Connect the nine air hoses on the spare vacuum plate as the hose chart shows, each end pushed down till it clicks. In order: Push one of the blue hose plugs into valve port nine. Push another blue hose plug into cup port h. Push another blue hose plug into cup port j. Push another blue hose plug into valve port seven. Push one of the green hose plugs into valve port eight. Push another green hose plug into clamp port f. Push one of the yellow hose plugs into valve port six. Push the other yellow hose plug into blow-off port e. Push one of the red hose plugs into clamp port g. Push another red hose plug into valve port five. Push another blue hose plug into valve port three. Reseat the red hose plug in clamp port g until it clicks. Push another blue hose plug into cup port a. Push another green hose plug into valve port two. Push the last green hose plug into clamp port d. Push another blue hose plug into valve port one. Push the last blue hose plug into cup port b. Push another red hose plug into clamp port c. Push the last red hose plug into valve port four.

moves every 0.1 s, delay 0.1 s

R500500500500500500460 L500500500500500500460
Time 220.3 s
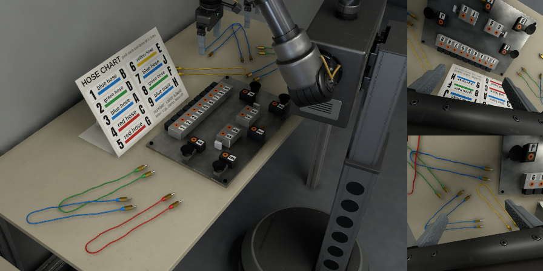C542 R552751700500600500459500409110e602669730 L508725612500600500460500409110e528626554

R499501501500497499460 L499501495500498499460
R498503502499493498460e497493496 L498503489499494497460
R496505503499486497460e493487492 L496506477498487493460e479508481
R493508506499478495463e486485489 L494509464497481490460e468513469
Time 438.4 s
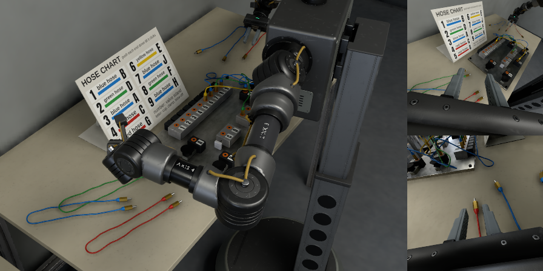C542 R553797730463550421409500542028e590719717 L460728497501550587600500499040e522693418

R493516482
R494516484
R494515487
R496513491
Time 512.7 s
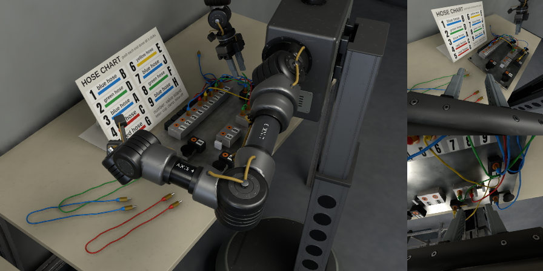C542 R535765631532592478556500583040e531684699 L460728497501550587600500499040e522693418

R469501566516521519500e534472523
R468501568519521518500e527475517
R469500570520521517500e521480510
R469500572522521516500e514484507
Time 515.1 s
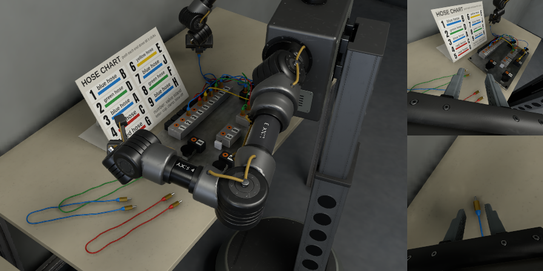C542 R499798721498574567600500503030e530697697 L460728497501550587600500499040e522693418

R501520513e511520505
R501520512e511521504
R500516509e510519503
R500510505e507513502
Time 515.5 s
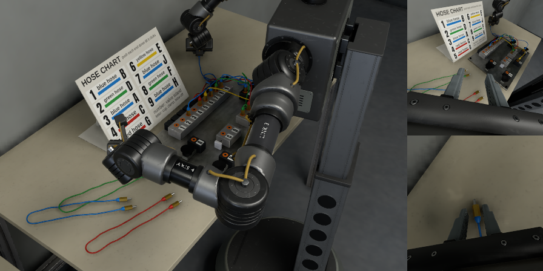C542 R499805726498574567600499503028e533704698 L460728497501550587600500499040e522693418

R500505502
hold
hold
R500500500500500500472
hold
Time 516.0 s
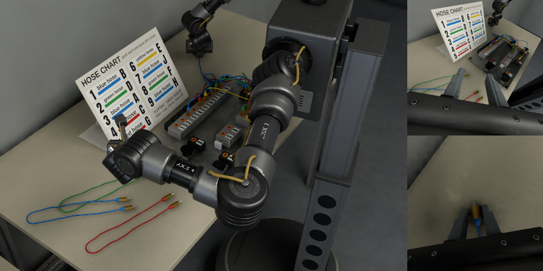C542 R499807727498574567600500503028e535708699 L460728497501550587600500499040e522693418

hold
hold
hold
hold
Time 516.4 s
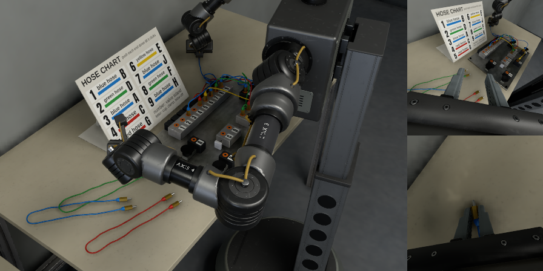C542 R499807727498574567600500503013e535708698 L460728497501550587600500499040e522693418

R499495499500499500500
R497489499500497500500
R489486498500491500500
R482487496500483500500e511490512
R473491493500475500500e515492514
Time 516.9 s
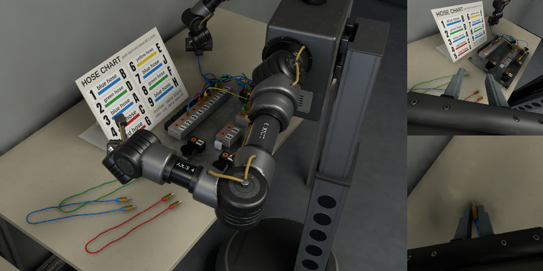C542 R498804727496574567600500506013e536705700 L460728497501550587600500499040e522693418

R468496491500470501500e519494516
R465500490500467501500e520494516
R465501490500467501500e524498517
R468504490500470501500e522505513
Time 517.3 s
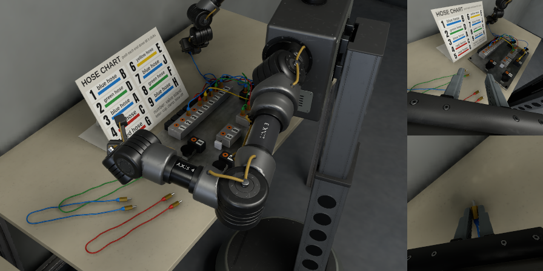C542 R485802723471574560590499544013e542702705 L460728497501550587600500499040e522693418

R474509492499476501500e519511509
R484513495499484501500
R492513498500491501510
R497509498500496500505
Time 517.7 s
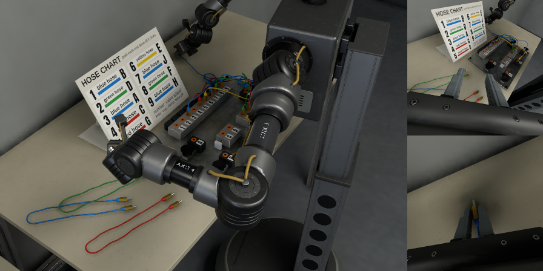C542 R476804720454574549572500569013e548705709 L460728497501550587600500499040e522693418

hold
hold
R501500500501500501500
R501499501503500504500
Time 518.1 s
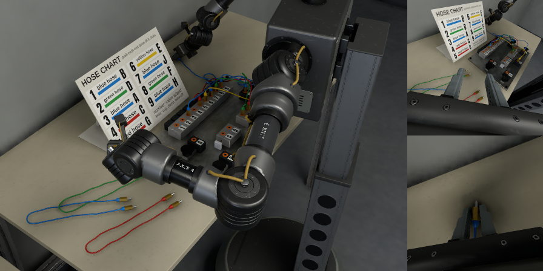C542 R474807720452574546569500573018e548707708 L460728497501550587600500499040e522693418

R500499501506500507500e507509501
R499499500510500511500e511518500
R500498500514500514500e512524498
R501498500513500514500e508523496
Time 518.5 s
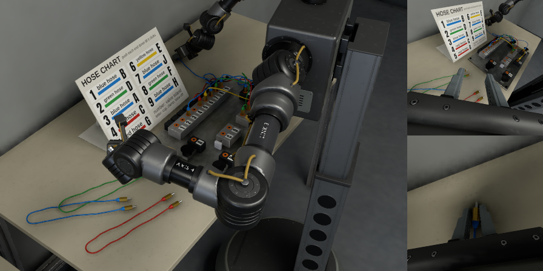C542 R474807720446566551569500573018e550710708 L460728497501550587600500499040e522692418

R501499500510500511500
R500499500e501510496
hold
hold
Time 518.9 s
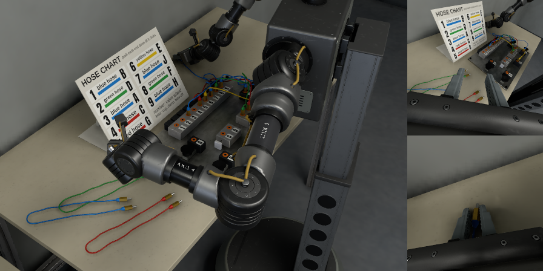C542 R474806720437551559569500573018e552717707 L460728497501550587600500499040e522693418

hold
hold
R501502499
R502504497500500500482e502506499
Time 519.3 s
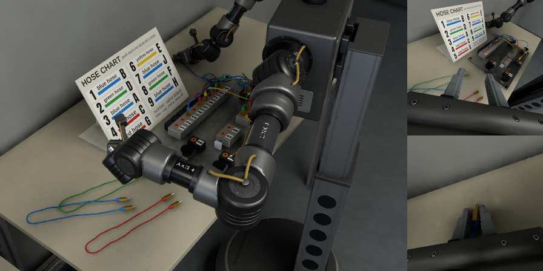C542 R474806720437550559569500573018e552717707 L460728497501550587600500499040e522693418

Re503506499
hold
R501501500500500500500
hold
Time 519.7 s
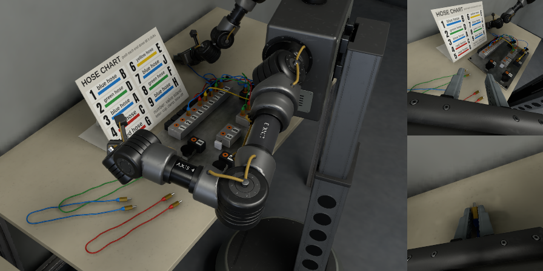C542 R475807719437550560569500573013e553718706 L460728497501550587600500499040e522692418

hold
R500492500
R500481500
R500462501
R500449499
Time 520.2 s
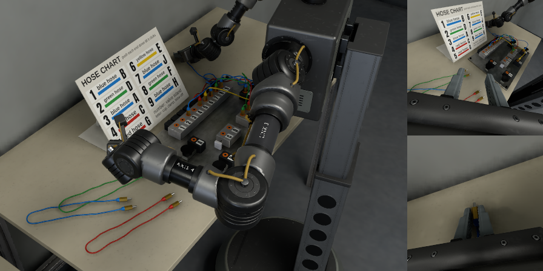C542 R475804719437550560569500573013e554716708 L460728497501550587600500499040e522692418

R502441495498500498500
R505444489496500496500
R508456484493500493500
R510471480491501491500
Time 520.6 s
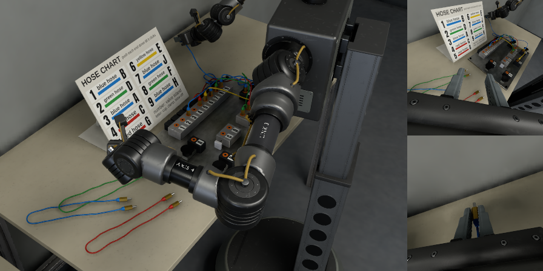C542 R476781716439554558569500573013e562705716 L460728497501550587600500499040e522692418

R512481477490501490500e497503498
R514485474489501488500e479493495
R518486468487501485500e466478493
R521486462485502483500e461466492
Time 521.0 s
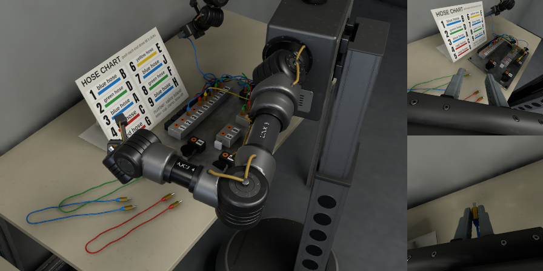C542 R481773706447570548568501573013e563705716 L460728497501550587600500499040e522692418

R526485455482502480500e462454490
R531483448479502476500e465445488
R534483444477502474500e471443487 Le500500500
R535484442476502474500e478448487
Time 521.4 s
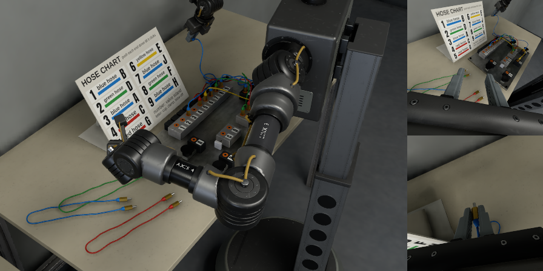C542 R492767688469591529570501572013e550688713 L460728497501550587600500499040e522693418

R534488440475502474500e481456485
R532492439475502475500e482469484
R528495438475502475500e483488487
R522496437475501476500e481503487
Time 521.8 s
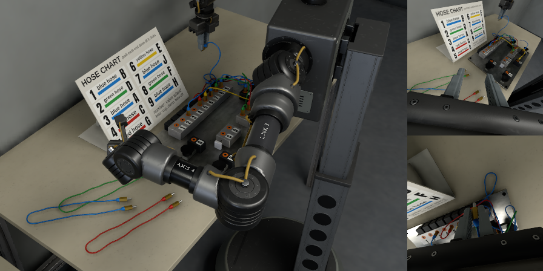C542 R505763665502600498572500570013e542671708 L460728497501550587600500499040e522693418

R514498434477501478500
R504498432480502481500
R496498429484502485500
R490499428489502491500
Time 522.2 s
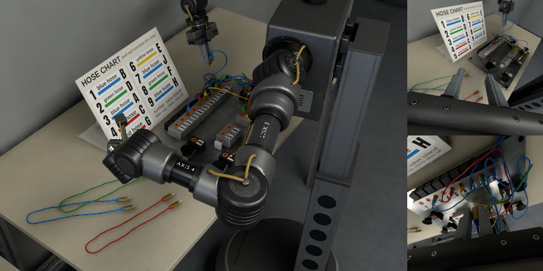C542 R509762639528591470573500568013e533675701 L460728497501550587600500499040e522692418

R487500428494502495500
R485500429
R484500429
R484500430500502500500
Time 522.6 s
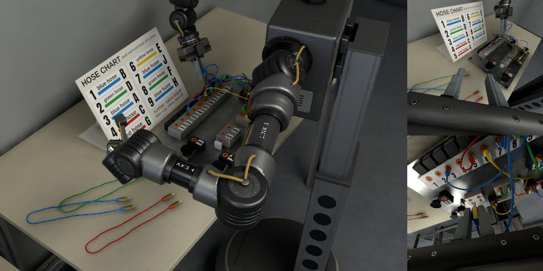C542 R504762611534587463574500567013e519681686 L460728497501550587600500499040e522692418

R485502432
R486505435500502501500
R488515445
R491528459499501501500
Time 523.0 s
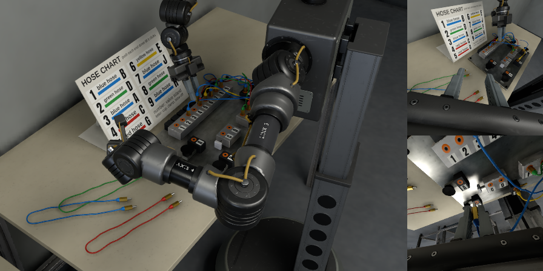C542 R498763585533587463576499565013e507686665 L460728497501550587600500499040e522692418

R494543475499501500500
R497553490
R499549499
R501537502
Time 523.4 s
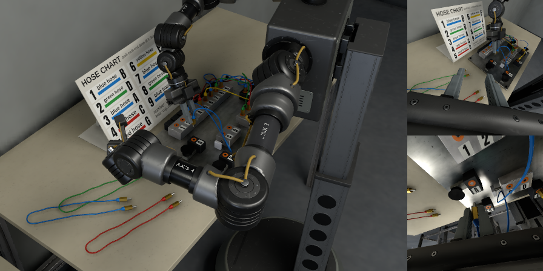C542 R496777575533586462576499565013e504696652 L460728497501550587600500499040e522693418

R501521502
R501509501
hold
hold
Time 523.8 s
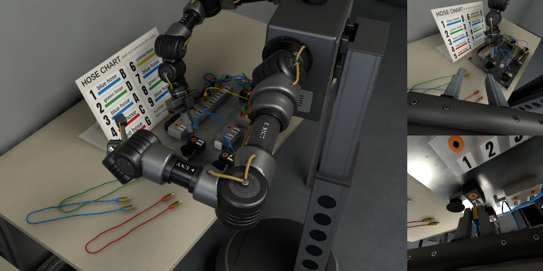C542 R496788576532587462576500565013e505703650 L460728497501550587600500499040e522693418

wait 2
R500501500
R500503500
R500505500
R500505500
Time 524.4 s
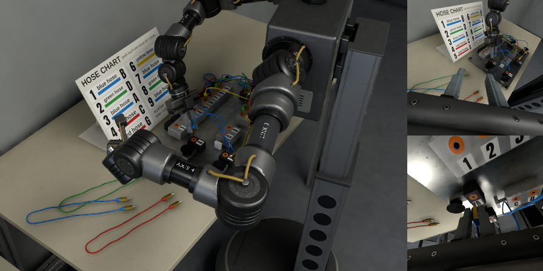C542 R496788576532587462576500565013e505703650 L460728497501550587600500499040e522693418

R500505500
R501506500
R501506500
R500506500
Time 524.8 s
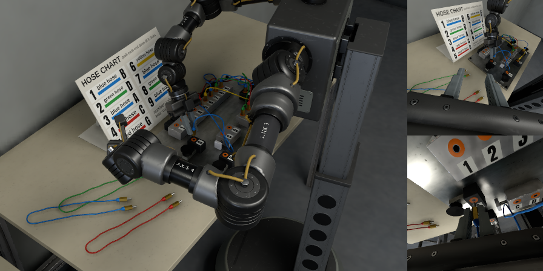C542 R496791576533587462576500565013e505705649 L460728497501550587600500499040e522692418

R500506500
R500506500
R500506500
R500506501
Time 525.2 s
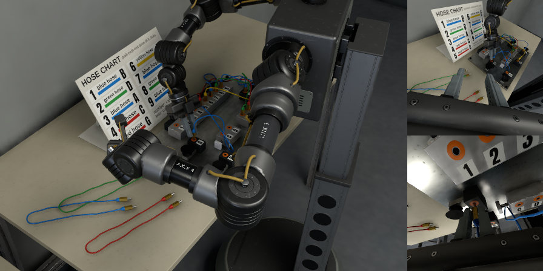C542 R496793576533586462576500565013e505706648 L460728497501550587600500499040e522693418

R500508501
R499508501
R499509501
R499509501
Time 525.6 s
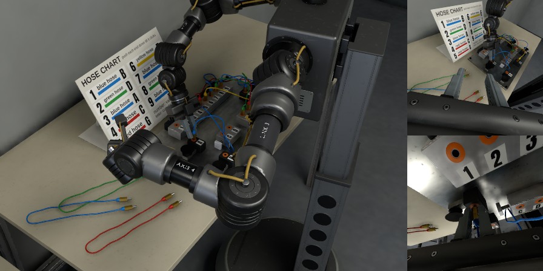C542 R496795576533586461576500565013e506707648 L460728497501550587600500499040e522692418

R500511501
R500512501
R499512501
hold
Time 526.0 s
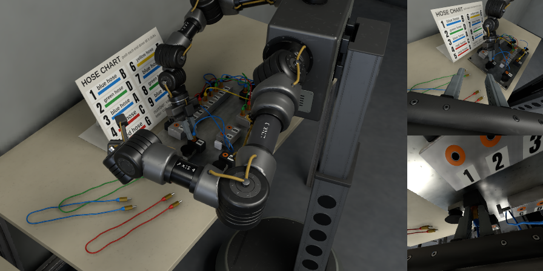C542 R496796576533586461576500565013e506708647 L461728497501550587600500499040e522692418

hold
hold
hold
R500507501
R500504501
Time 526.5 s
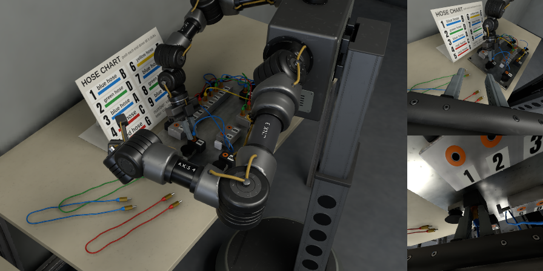C542 R496796576534586461576500565013e506708647 L461728497501550587600500499040e522692418

R500502501
R500499501
hold
hold
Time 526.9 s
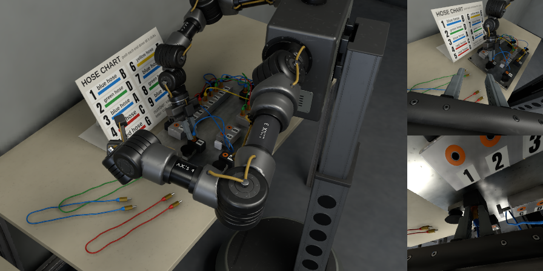C542 R496796576533586462576500565013e506708648 L460728497501550587600500499040e522693418

R499499501500500501510
R499499501500500501506e499495501
hold
R500499500
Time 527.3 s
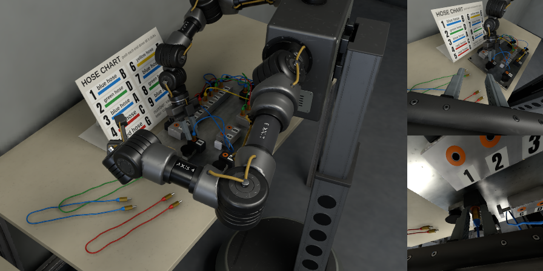C542 R495796576532587462576501565023e506708648 L460728497501550587600500499040e522693418

R501500500
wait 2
R500498501
R500495501500500499481
hold
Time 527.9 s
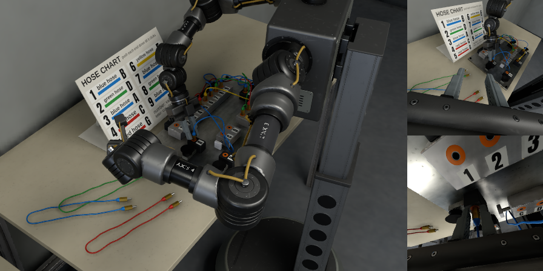C542 R496795576532587462576501565019e506707648 L460728497501550587600500499040e522693418

R500498500500500500500
hold
hold
hold
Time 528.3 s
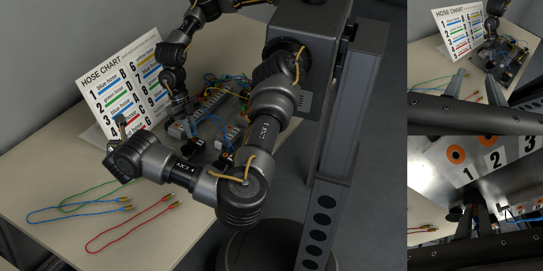C542 R496794576532587462576500565013e505706648 L460728497501550587600500499040e522693418

hold
hold
R500498499
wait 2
R500500499
R500502500
R500504500
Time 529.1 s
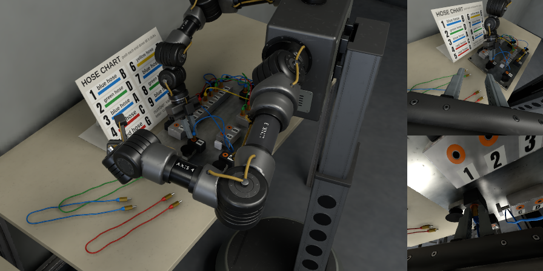C542 R496794576532587462576500565013e505706648 L460728497501550587600500499040e522693418

R500506500
R500508500
R500509500
R500510500
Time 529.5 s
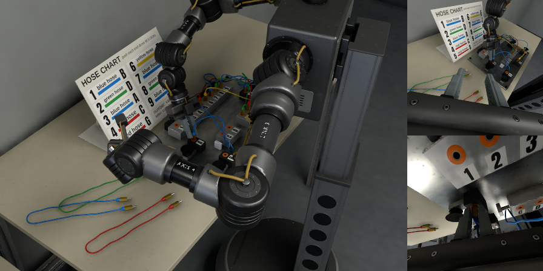C542 R496795576533586461576500565013e505707648 L461728497501550587600500499040e522692418

R499500500500500500500
R499500500501500500500
hold
hold
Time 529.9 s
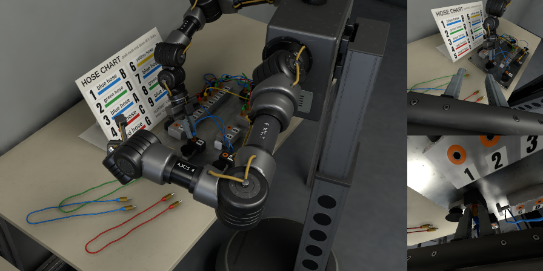C542 R495795576534586462576500565013e505707648 L460728497501550587600500499040e522693418

R500500500500501501500
hold
hold
hold
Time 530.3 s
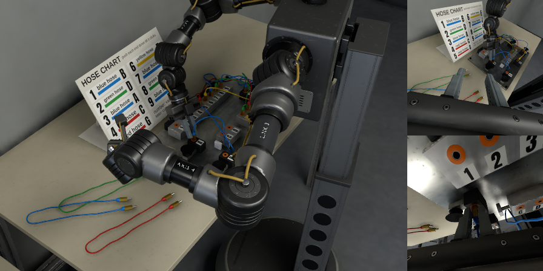C542 R496795576533586462576500565013e505707648 L460728497501550587600500499040e522693418

R500499500500500501500
hold
hold
R500499500500500500510
R500499500500500500509
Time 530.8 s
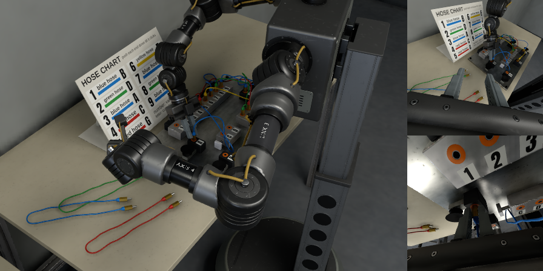C542 R496795576532587462576501565013e506707648 L460728497501550587600500499040e522693418

hold
hold
R500500501
R499497502
R497492504
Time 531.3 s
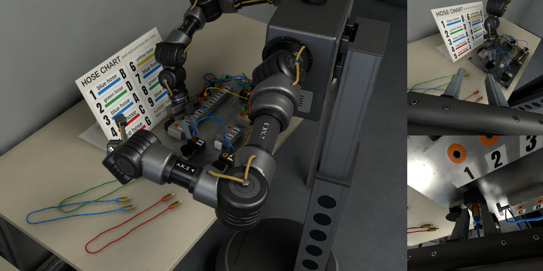C542 R495794576532587462576501565022e505706648 L460728497501550587600500499040e522693418

R494482507
R492473509
R493464510
R494457509
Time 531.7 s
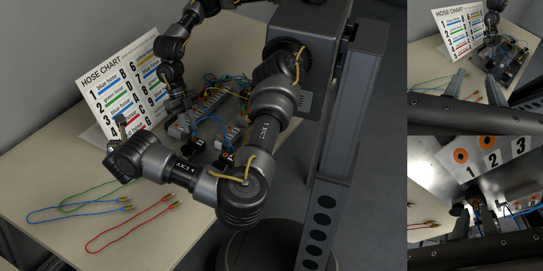C542 R493788578532587462576501565022e505702651 L460728497501550587600500499040e522693418

R496455506
R498457502
R500466501
R500475500
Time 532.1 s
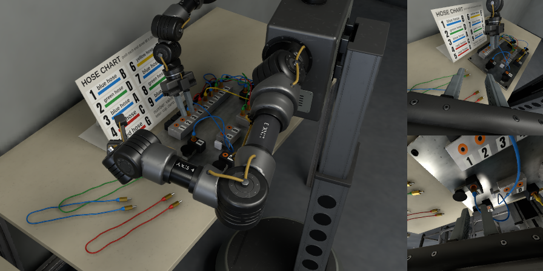C542 R491771581532587462576501565022e504691655 L460728497501550587600500499040e522693418

R501486500
hold
R500499500
hold
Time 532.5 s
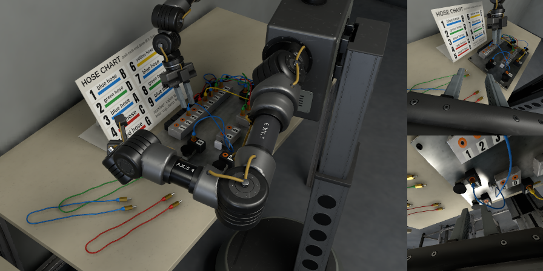C542 R492764581532587462576501565022e504687656 L460728497501550587600500499040e522693418

hold
hold
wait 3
R504500509502497501518 L499507505500502500500
R508499520504493503500 L497515511500505500500
